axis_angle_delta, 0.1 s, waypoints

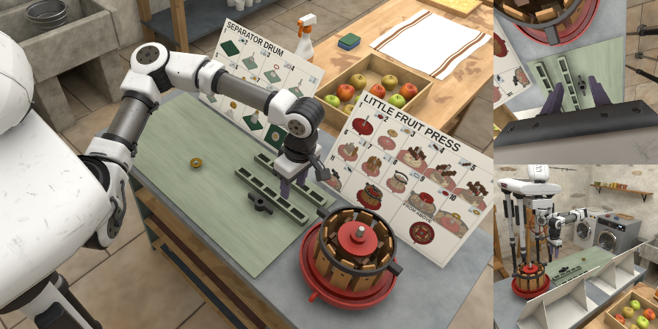R 652 -177 191, 0 -1 -100, -100 2 0, 48. Base. Camera 157 -489 931, 48 45 -75, 70 -71 2

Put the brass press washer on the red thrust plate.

position: -0.8 9.5 -2.2; rotation: 0.22 0.35 -0.91 0.5
